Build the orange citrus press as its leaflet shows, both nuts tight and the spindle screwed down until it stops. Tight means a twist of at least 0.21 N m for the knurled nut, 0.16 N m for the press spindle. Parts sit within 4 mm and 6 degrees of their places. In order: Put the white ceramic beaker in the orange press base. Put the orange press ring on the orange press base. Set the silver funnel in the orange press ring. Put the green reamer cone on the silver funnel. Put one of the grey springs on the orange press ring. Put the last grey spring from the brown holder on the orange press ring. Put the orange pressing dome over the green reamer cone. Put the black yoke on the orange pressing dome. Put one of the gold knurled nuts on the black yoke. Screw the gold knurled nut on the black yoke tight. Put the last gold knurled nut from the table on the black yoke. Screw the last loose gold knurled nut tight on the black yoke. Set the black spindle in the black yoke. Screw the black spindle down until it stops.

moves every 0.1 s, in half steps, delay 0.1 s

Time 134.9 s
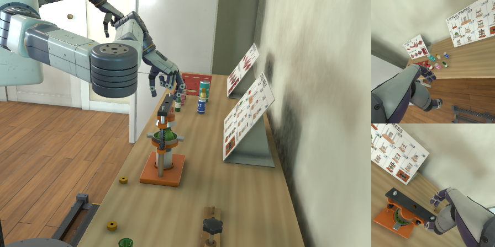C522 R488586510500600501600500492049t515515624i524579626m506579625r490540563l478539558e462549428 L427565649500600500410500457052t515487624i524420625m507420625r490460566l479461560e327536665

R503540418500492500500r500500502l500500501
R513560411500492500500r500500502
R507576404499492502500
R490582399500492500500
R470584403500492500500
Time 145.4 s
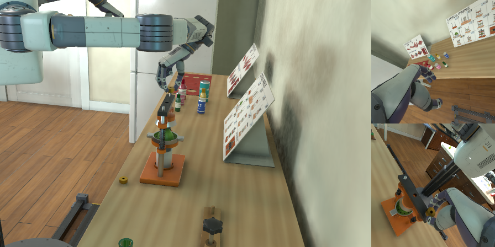C522 R492590542500600498407499463018t514528624i524562626m506560625r490542556l478542551e481536484 L427565649500600501410500457052t515487624i524420625m507420625r490460566l479461560e327535665

R500510500
R500512500
R500512500
hold
hold
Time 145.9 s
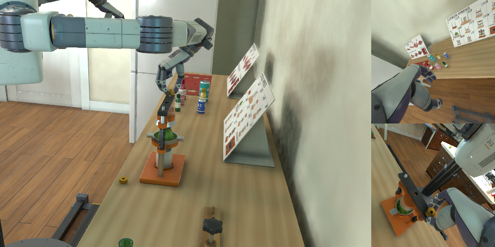C522 R492592542500600498407499463018t514528624i524562626m506560625r490542556l478542551e481538484 L426565649500600501410500457052t515487624i524420625m507420625r490460566l479461560e327535665

hold
R500506500500502500500
R500506500500512500500
R498506499501530498500
R500506500501556498500
R500506500501580498500
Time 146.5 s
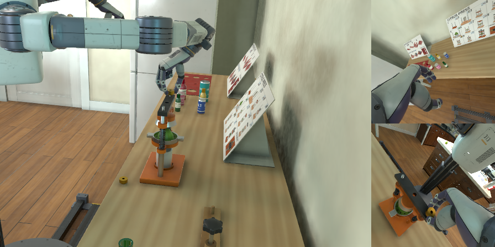C522 R492592542501600498403500474018t514528624i524561625m506560624r490542556l478542551e481538483 L426565649500600500410500457052t515487624i524420625m507420625r490460566l479461560e327535665

R500506500500598500500
R498506499500606497500
R498504499500608497500
R498504499501608498500
R500504497501608498500
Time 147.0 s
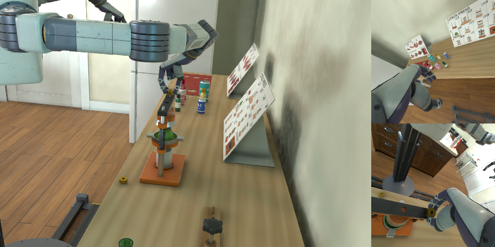C522 R492592542501600497413502550018t513527624i524561625m506560624r490542556l478542551e480539465 L426565649500600500410500457052t515487624i524420625m507420625r490460566l479461560e327535665

R500504497501610498500t506524492i498489496r500501500
R500504497500608497500
R500506497501608498500
R497504498501608498500
R497504498501584498500
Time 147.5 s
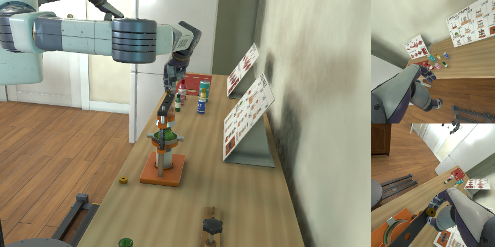C522 R492592543500600497482503598018t513528624i524561625m506560624r490543556l478542551e473536446 L426565649500600500410500457052t515487624i524420625m507420625r490460566l479461560e327535665

R496504499501546498500
hold
hold
hold
R500500500500500500500
Rt507524493m500490496
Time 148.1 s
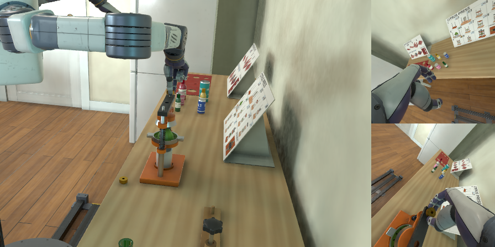C522 R492592542500600498511502599018t513528624i524561625m506561625r490543556l478542551e471533441 L427565649500600501410500457052t515487624i524420625m507420625r490460566l479461560e327535665

hold
hold
R500500500
hold
hold
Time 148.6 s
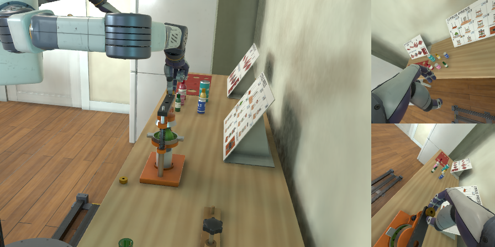C522 R493592542500600498511502599018t514528624i524562625m506560625r490543556l478542551e471533441 L427565649500600501410500457052t515487624i524420625m507420625r490460566l479461560e327535665

hold
R496502499500498500500t505522493i498489497m499491496
R494504498499494502500t502510498i499495499m500496499
R494506498500482503500t500499500i500501500m500501500
R496506499500466503500t500497500i500502500m501502500
R497504498500438503500t500496500i500504500m500504500
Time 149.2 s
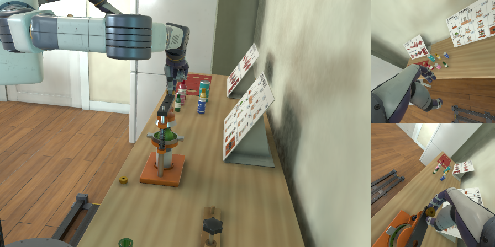C522 R492592542500600498504502600021t514526625i524563626m506562625r490543556l478542551e471533441 L427565649500600501410500457052t515487624i524420625m507420625r490460566l479461560e327535665

R500500497502416501500t501491500i500510500m500511500r500499502l500499501
R501500496502396501500t501494500i500510500m500512500r500498506l501497503
R502500497502388501500t501497500i500506500r500499505l501498506
R503500500502382501500m500503500r500499503l500499504
R503500502502382504500m500499500r500500502l500500502
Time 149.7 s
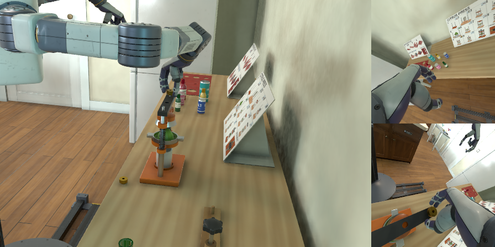C522 R492593541500600499436501577040t515520625i524574626m506575625r490541561l479540555e476539451 L427565649500600501410500457052t515487624i524420625m507420625r490460566l479461560e327535665

R502498501502382501500m500498500r500500502l500500502
R501498498502384501500r500500502
R501498498500384500500r500500502
R500500500498384499500r500500502l500500502e508470597
R500498503498396499500r500500502e502444585
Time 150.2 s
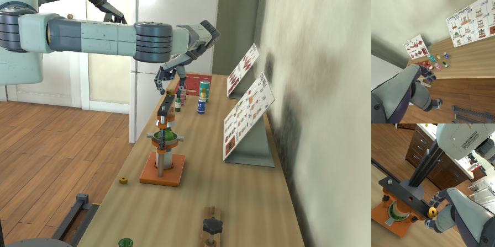C522 R492592541499600501400499492039t515520625i524573626m506574625r490541564l478540558e481541474 L427565649500600501410500457052t515487624i524420625m507420625r490460566l479461560e327535665

R500498503498414499500e495430565
R500498500498446499500r500499501
R501498498498474499500r500499501l501499501
hold
hold
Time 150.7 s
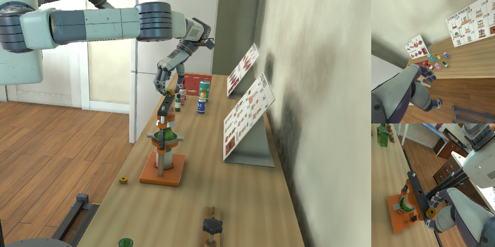C522 R492592542499600500416499445039t515520625i524573626m506574625r490540566l479539560e481531487 L426565649500600501410500457052t515487624i524420625m507420625r490460566l479461560e327535665

hold
R499500502
hold
hold
hold
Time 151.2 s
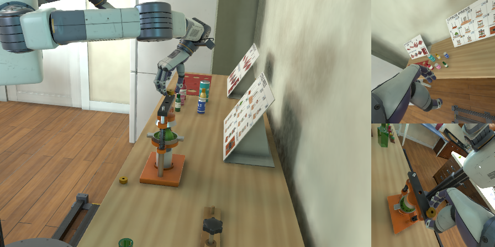C522 R492592542499600500416499445039t515520625i524573626m506574625r490540566l479539560e480531487 L426565649500600501410500457052t515487624i524420625m507420625r490460566l479461560e327535665

Rt500506500i500494500m500495500
R500500500500502500500
R499500502i500494500m500495500
R498498503500504500500t500505500i500493500m500495500
R498498503500506500500t500505500i500494500m500495500
R499498502500512500500t499500500i500493500m500495500
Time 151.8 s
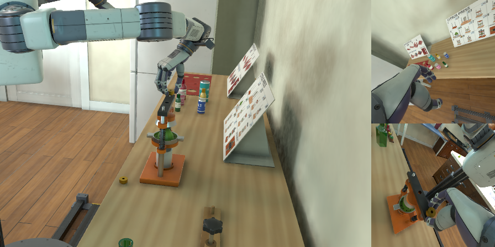C522 R492592542499600500415499447025t515526625i524565626m506567625r490540566l479539560e480531487 L426565649500600501410500457052t515487624i524420625m507420625r490460566l479461560e327535665

R500500500500520500500t500499499i500498499m500495500
R500500500500534500500m500495500
R500500500500554500500t500505499i499495499m500499500
R502500501500580500500t501515497i498491498m500496497r500500498l500501498
R503502500500598500500t502522495i498488497m500492496r500500497l501500497
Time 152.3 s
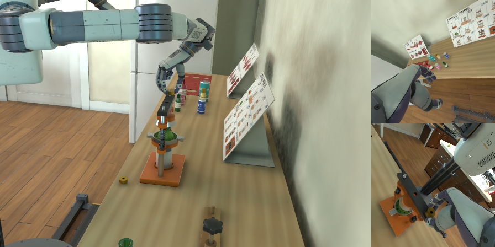C522 R492592542499600499404499471022t515526624i524562626m506563626r490540566l479539560e481531484 L426565649500600501410500457052t515487624i524420625m507420625r490460566l479461560e327535665

R500502500500606500500t502522494i498487496m500490495
R500500500500606500500r500500497l501500497
R500500500498606499500t504522492i497486495m499489495r500500497
R500500500498608499500i497487495l500500497
R500500500498608499500r500500497l500500498
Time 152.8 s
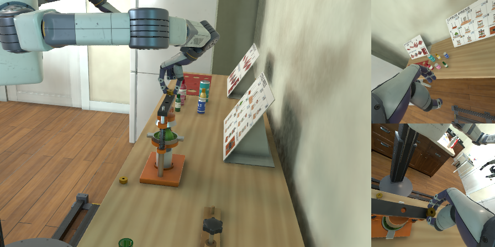C522 R492592542499600499415500553018t513528624i525561626m506562625r490540562l479539556e479532465 L426565649500600500410500457052t515487624i524420625m507420625r490460566l479461560e327535665

R500500500501606498500t505523493l500500498
R501500498501606498500r500501497l500501498
R500500497498608499500
R498500499498606499500
R498500499500584500500t506522493r499501498l500501499
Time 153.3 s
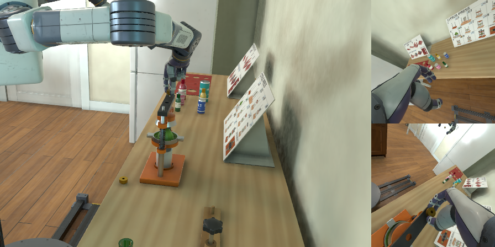C522 R492592542499600498486502599018t513529624i525561626m505562625r491541558l479540553e473527446 L426565649500600500410500457052t515487624i524420625m507420625r490460566l479461560e327535665

R498500499501548498500
hold
Rt507523493r500502499l500501499
hold
Rt505518495i497489497m500492497
